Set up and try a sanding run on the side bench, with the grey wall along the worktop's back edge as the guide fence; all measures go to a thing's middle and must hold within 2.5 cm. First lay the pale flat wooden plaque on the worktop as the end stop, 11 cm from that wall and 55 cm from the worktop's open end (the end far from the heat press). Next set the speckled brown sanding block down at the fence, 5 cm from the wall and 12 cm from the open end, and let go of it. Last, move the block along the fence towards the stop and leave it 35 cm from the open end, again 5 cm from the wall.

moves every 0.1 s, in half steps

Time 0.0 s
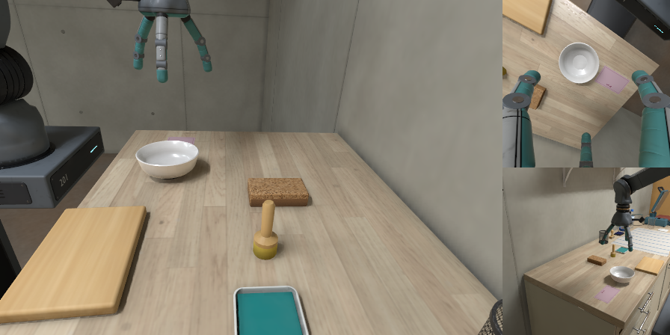C527 R462525402502600497491503600142t500418647i571541647m429541647e385438402

hold
Rt500498499i502501499m498501499
Rt500490495i509505495m491505495
R500498500t500481488i518510489m482510489
Rt500476483i521513484m479513484
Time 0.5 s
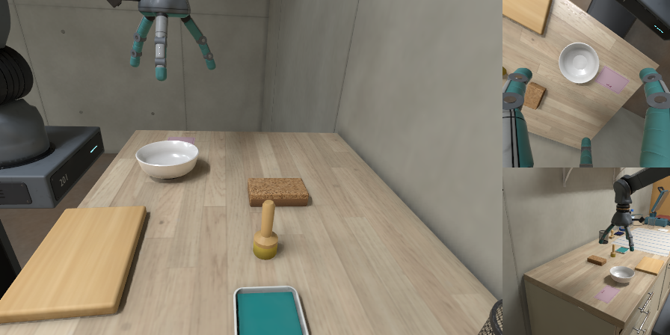C527 R462525402502600497491503600142t500405639i582547641m418547641e385438402

Rt500480485i517510486m483510486
Rt500490490
Rt500497496
Ri502501498m498501498
Rt500501500i499500500m501500500
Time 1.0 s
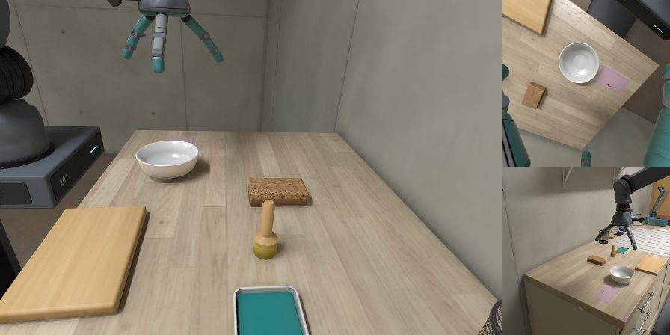C527 R462525402502600497491503600142t500391627i595555629m405555629e385438402

R496508484500506500500t500505504i496497503m504497503
R492522460500514500500t500505505i495497504m505497504
R484536430500526500500t500504504i496497504m504497504
R478546402500538500500t500511507i485492510m515492510
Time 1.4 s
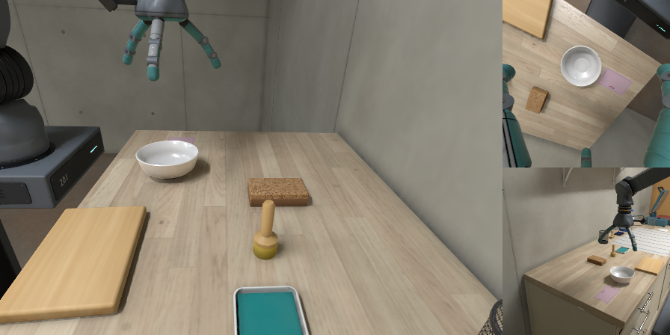C527 R462527399502600497495503600142t500396631i591552632m409552632e385438401

R474550386500546500500t500505503i494497504m506497504
R470554376500550500500t500499499i502501498m498501498
R468560372500552500500
R465566369497552501500
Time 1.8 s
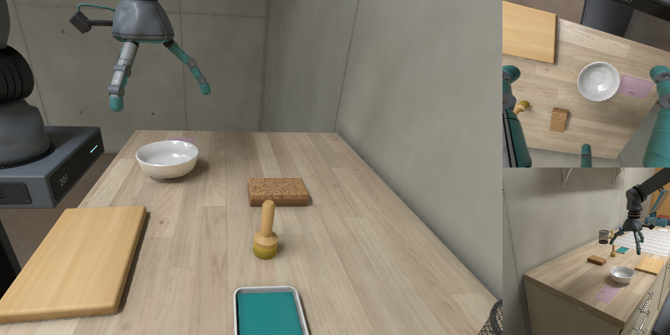C527 R457536379501600498521502598142t500398633i587550635m413550635e387439396

R467568365497552501500
R469566364497552501500
R469564364498552499500
R465564366498554499500
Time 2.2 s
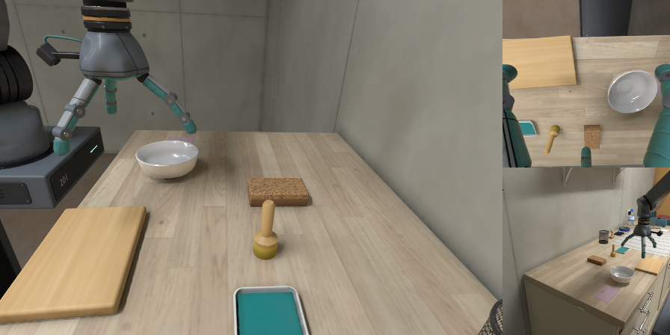C527 R453546358500600497547502588142t500397632i590552633m410551633e392441388

R465562369497552501500
R467558374497550501500
R473560390497544501500
R479564412497538501500
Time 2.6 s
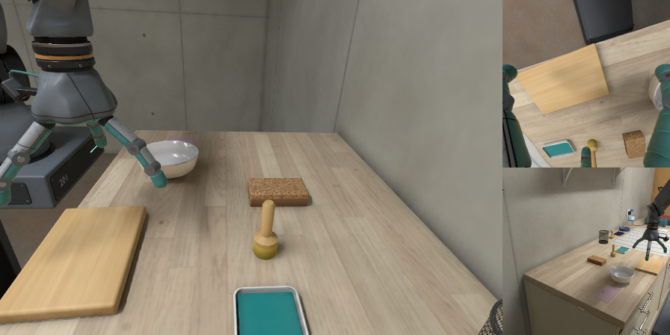C527 R447556338500600497569502573142t500397632i590552633m410551633e397444377

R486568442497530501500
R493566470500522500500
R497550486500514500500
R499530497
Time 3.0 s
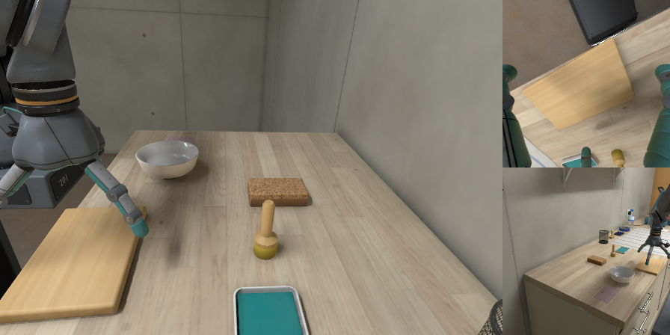C527 R445565331499600497578503563142t500397632i590552633m410552633e401449370

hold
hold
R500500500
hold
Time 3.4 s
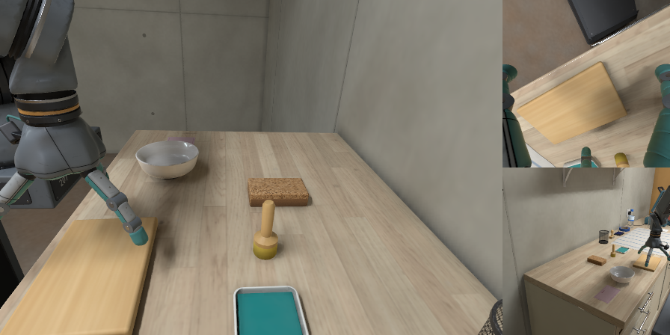C527 R445567330499600497579503561142t500397632i590552633m410552633e402449369

hold
R506502494
R515508488
R521510480
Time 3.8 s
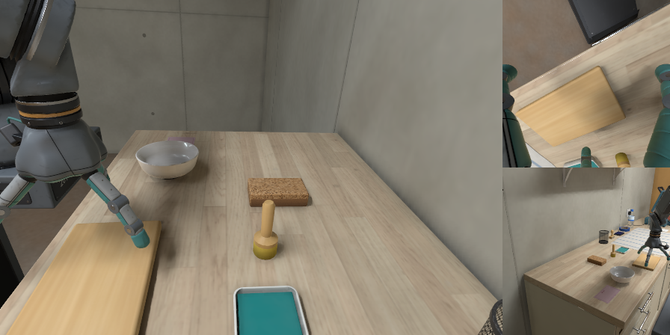C527 R446568329499600497579503561142t500397632i590552633m410552633e403450368

R525512478
R521508480
hold
hold
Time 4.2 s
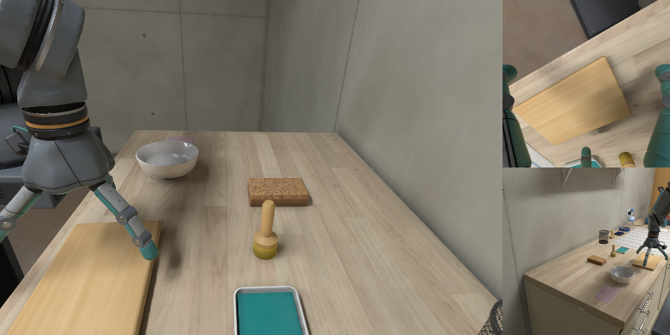C527 R449570327499600497579503561142t500397632i590552633m410552633e406452366

hold
hold
R513500487
R526502476
R532518470
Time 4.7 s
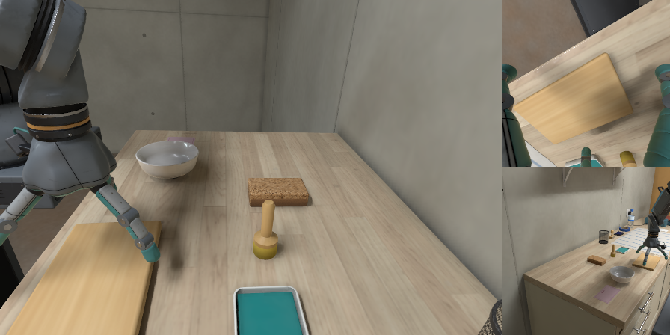C527 R450570326499600497579503561142t500397632i590552633m410552633e407453365

R530532474
R520542482
R511540490
R505528496
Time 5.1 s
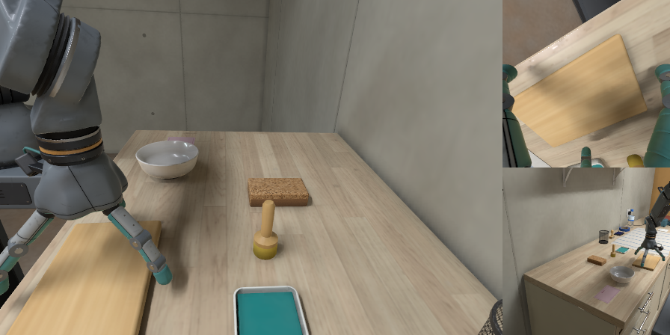C527 R455575322498600497579503561142t500397632i590552633m410552633e411458361

hold
hold
Rt500505505i495497504m505497504
Rt500512509i490494508m510494508
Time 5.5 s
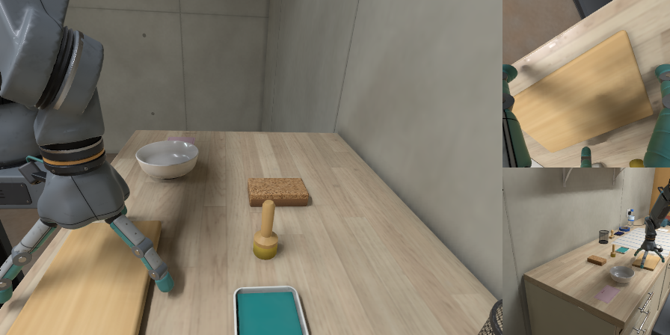C527 R455577321499600497579503561142t500398633i589551633m411551633e412459360

Rt500512509
Rt500513508i491495506m509495506
Rt500510507i488493508m512493508
Rt500509505i489494506m511494506
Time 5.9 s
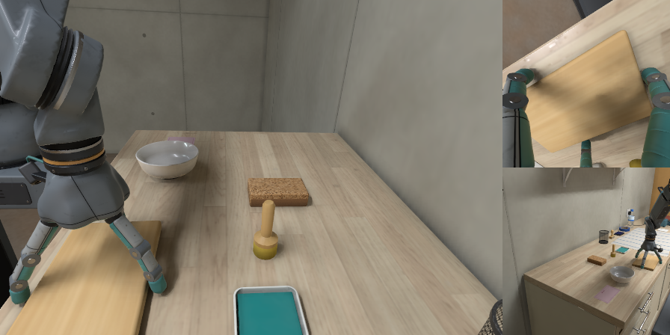C527 R455577321499600497579503561142t500413644i579545641m422545642e412458360

Rt500508503i500501500m510495505
Rt500508501i502502498m499501499
Rt500503500i488493505m509495504
Rt500511503i475485509m522486507
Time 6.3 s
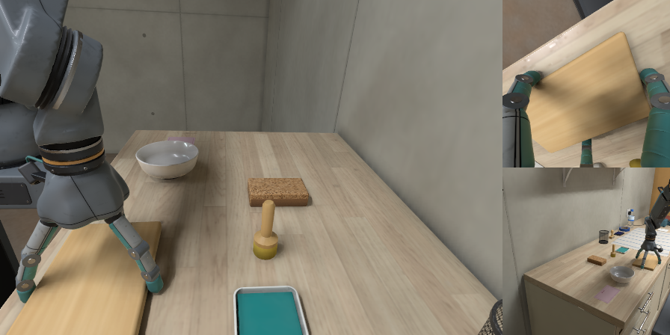C527 R455577321499600497579503561142t500419645i577545642m427544644e412458360

Rt500519505i465480510m534478508
Rt500520505i469483508
Rt500521505i472485507m529480506
Rt500522505i472486507m528480506
Rm528479506
hold
Ri473486507m527478506
R500498500
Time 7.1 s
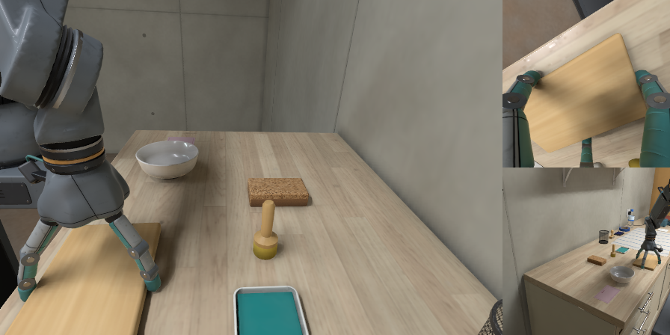C527 R455577322499600498579503562142t500418646i572541645m431541646e412458360

R504480500
R508456502m527477506
R520424510
R531400519i476486506m527477506
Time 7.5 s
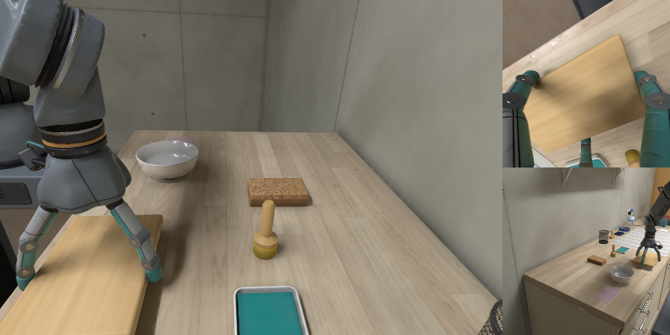C527 R457570322499600497579503561142t500418645i571541645m430540646e411457362

R543390529
R551392536
R551404536
R546420533t499523506i478487506m527477506
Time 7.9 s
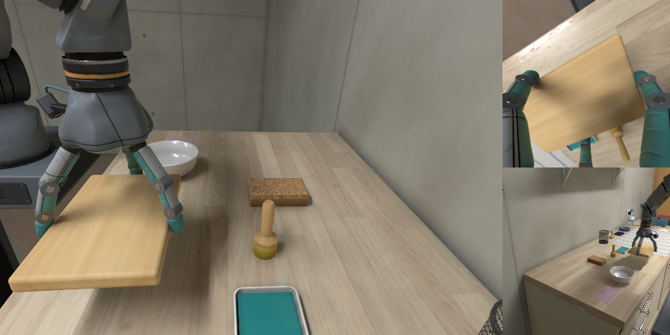C527 R464555327499600497579503561142t500417645i571541646m429539646e408452369

R531446522
Rt499524506i479487506
Rt499525506m527477506
Rt499525506
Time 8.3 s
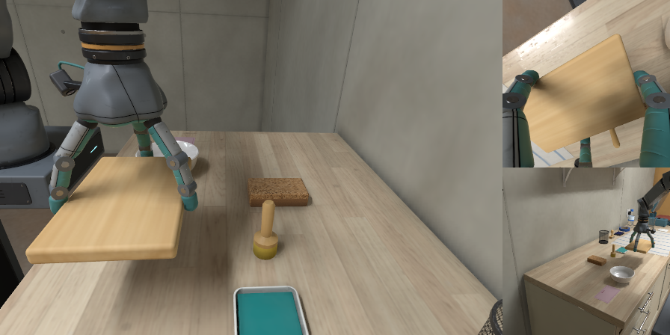C527 R467550329499600497579503561142t500417645i571541646m429539646e408451371

Rt498525506i480488506m527476506
Rt498525506i481488506
R504498505t498525506
R520496524498502499500t498525506i482488506
R541494548499502497500t498525506i482488505
R562494575499502495500t498526506i483488505
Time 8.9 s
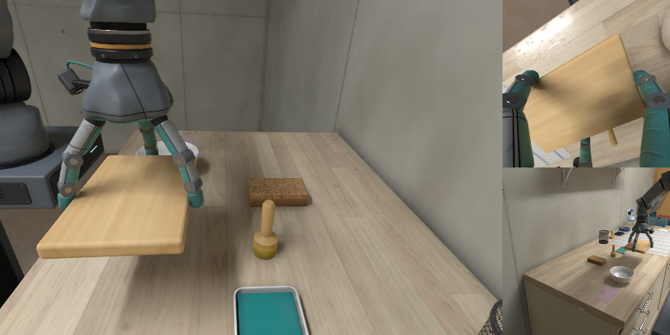C527 R469550331499600497579503561142t500417645i571540646m429539646e409451372

R576494594500500493500t498526506i483489505m526476506
R585496606500500493500t498526506i484489505
R590496614501500491500t498526506m526475506
R593498620t498526506i485490505
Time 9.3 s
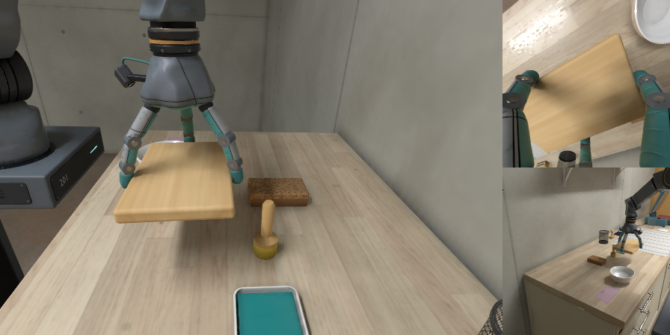C527 R482550346502600497579500561142t500417645i571540646m429539646e414452379

R594500623501502491500t498527506
R593502620502500492500t498527506i486490504
R596502615501500491500t498527506
R598502612501500491500t498527506i487490504
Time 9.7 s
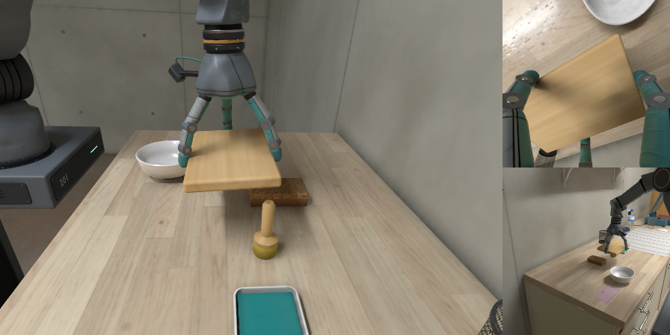C527 R496550364506600497580497560142t500417645i571540645m429539646e421455386

R601502611501500491500t498527506
R600500613t498527506i488491504m526474505
R596498615502500492500t498527506
R592500615502502492500t498527506
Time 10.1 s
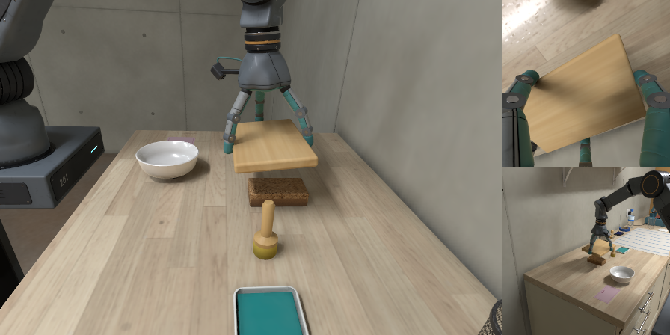C527 R512550381509600497580494560142t500417645i571540645m429539646e430461393

R590500614501502491500t498527506i489491504
R590500614501500491500t498527506m525473505
R594500614501500491500t498527506
R595506610t498527506
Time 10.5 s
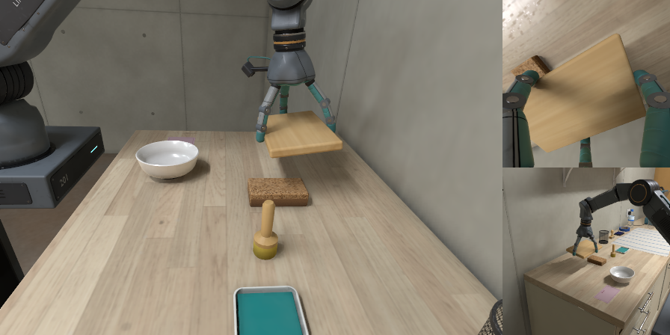C527 R525551396513599497580491560142t500417645i571540645m429539646e439469401

R593516604t498528506i488492504
R581544587501500503500t498528506m525472505
R560572570500500512500t498527506
R537592546500500516500t498527506
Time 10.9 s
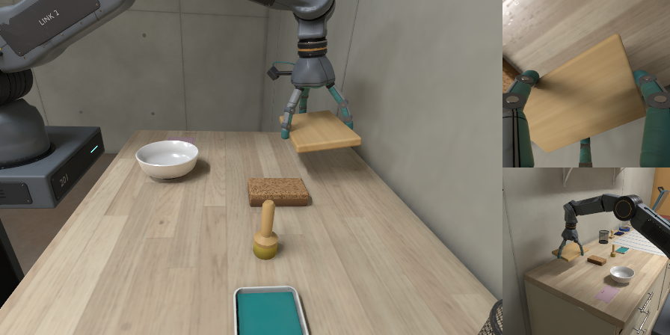C527 R540556413512599498580492560142t500417645i571540645m429539646e451485408

R519596526497500520500t498527506
R506586513498500518500t498528506
R500572504498500515500t498528506
R496558502t498527506
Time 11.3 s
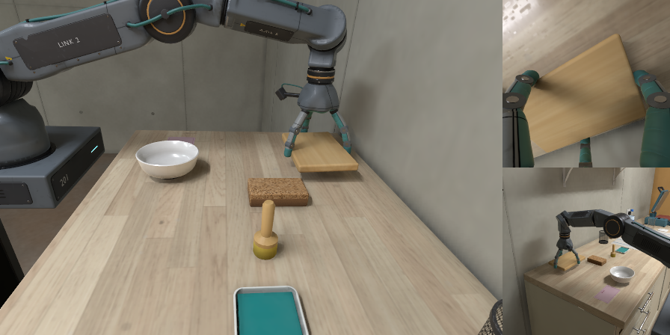C527 R542571417502600497580500559142t500417645i571540645m429539646e459504411

R496544500500500507500t498527506
R497528501t498527506
Rt498527506
Rt498527506
